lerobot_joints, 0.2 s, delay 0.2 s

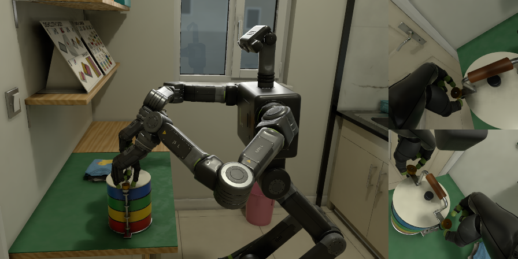R joints 94 10 -85 88 60 -73 56, 525 89 221, 0 0 -100, 91 42 0, 20, tips 15 22 124, 15 71 125, 6 43 74, -10 40 66, -21 39 59. L joints 65 50 -52 109 45 -92 56, 531 263 200, 0 0 -100, -98 -21 0, 18, tips 15 -24 124, 15 -70 126, 6 -44 74, -10 -40 66, -21 -39 60. Torso joints 269. Base. Camera 432 1233 700, -11 -94 -31, -99 11 3
{"right_j1.pos": 93.6, "right_j2.pos": 10.1, "right_j3.pos": -84.9, "right_j4.pos": 88.4, "right_j5.pos": 59.6, "right_j6.pos": -73.4, "right_j7.pos": 56.4, "right_grip.pos": 21, "right_thumb_x.pos": 14.6, "right_thumb_y.pos": 22.3, "right_thumb_z.pos": 124.4, "right_index_x.pos": 15.1, "right_index_y.pos": 71.3, "right_index_z.pos": 125.5, "right_middle_x.pos": 6.2, "right_middle_y.pos": 43.5, "right_middle_z.pos": 74.0, "right_ring_x.pos": -9.8, "right_ring_y.pos": 40.3, "right_ring_z.pos": 66.2, "right_little_x.pos": -21.4, "right_little_y.pos": 39.4, "right_little_z.pos": 59.5, "left_j1.pos": 65.5, "left_j2.pos": 49.8, "left_j3.pos": -51.6, "left_j4.pos": 109.2, "left_j5.pos": 45.3, "left_j6.pos": -91.5, "left_j7.pos": 56.4, "left_grip.pos": 19, "left_thumb_x.pos": 15.3, "left_thumb_y.pos": -23.9, "left_thumb_z.pos": 124.4, "left_index_x.pos": 15.2, "left_index_y.pos": -69.8, "left_index_z.pos": 125.5, "left_middle_x.pos": 6.3, "left_middle_y.pos": -43.7, "left_middle_z.pos": 73.8, "left_ring_x.pos": -9.7, "left_ring_y.pos": -40.4, "left_ring_z.pos": 66.3, "left_little_x.pos": -21.5, "left_little_y.pos": -39.5, "left_little_z.pos": 59.6, "t1.pos": 269.4, "forward.pos": 0.0, "left.pos": 0.0, "turn_left.pos": 0.0}

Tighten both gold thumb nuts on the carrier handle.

{"right_j1.pos": 91.8, "right_j2.pos": 10.7, "right_j3.pos": -85.6, "right_j4.pos": 88.7, "right_j5.pos": 58.1, "right_j6.pos": -71.6, "right_j7.pos": 56.3, "right_grip.pos": 21, "right_thumb_x.pos": 14.4, "right_thumb_y.pos": 22.3, "right_thumb_z.pos": 124.6, "right_index_x.pos": 14.8, "right_index_y.pos": 71.6, "right_index_z.pos": 125.5, "right_middle_x.pos": 6.1, "right_middle_y.pos": 43.5, "right_middle_z.pos": 74.0, "right_ring_x.pos": -9.8, "right_ring_y.pos": 40.4, "right_ring_z.pos": 66.3, "right_little_x.pos": -21.4, "right_little_y.pos": 39.4, "right_little_z.pos": 59.6, "left_j1.pos": 65.5, "left_j2.pos": 49.8, "left_j3.pos": -51.6, "left_j4.pos": 109.1, "left_j5.pos": 45.3, "left_j6.pos": -91.5, "left_j7.pos": 56.4, "left_grip.pos": 19, "left_thumb_x.pos": 15.8, "left_thumb_y.pos": -24.2, "left_thumb_z.pos": 124.4, "left_index_x.pos": 15.1, "left_index_y.pos": -68.8, "left_index_z.pos": 125.5, "left_middle_x.pos": 6.3, "left_middle_y.pos": -43.8, "left_middle_z.pos": 74.1, "left_ring_x.pos": -9.8, "left_ring_y.pos": -40.5, "left_ring_z.pos": 66.4, "left_little_x.pos": -21.4, "left_little_y.pos": -39.5, "left_little_z.pos": 59.7, "t1.pos": 269.4, "forward.pos": -0.1, "left.pos": -0.2, "turn_left.pos": 0.0}
